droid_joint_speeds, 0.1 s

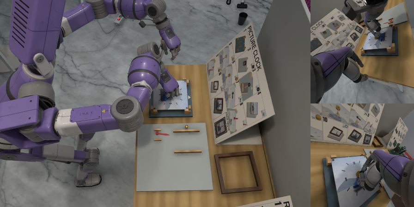R joints 129 12 -97 85 66 -108 126, 579 -40 54, 0 0 -100, 55 -84 0, 2, tips 18 34 106, 18 57 108, 7 45 63, -10 43 56. L joints 114 44 -69 81 97 -68 -27, 616 151 77, 0 0 -100, -49 87 0, 16, tips 15 -25 125, 15 -68 125, 6 -43 74, -10 -41 66. Torso joints 303. Base. Camera 441 -651 1043, 6 50 -86, 98 -18 -4

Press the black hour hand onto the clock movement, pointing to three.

[0.21, -0.23, -0.21, -0.38, 0.48, -0.09, 0.45, 1.00, 0.000, 0.000, 0.000, 0.000, 0.000, 0.000, 0.000, 0.000, 0.000, 0.000, 0.000, 0.000, 0.06, 0.00, 0.02, 0.01, 0.01, -0.04, 0.02, 0.84, 0.000, 0.000, 0.000, 0.000, 0.000, 0.000, 0.000, 0.000, 0.000, 0.000, 0.000, 0.000, -0.026, 0.000, 0.000, 0.00]
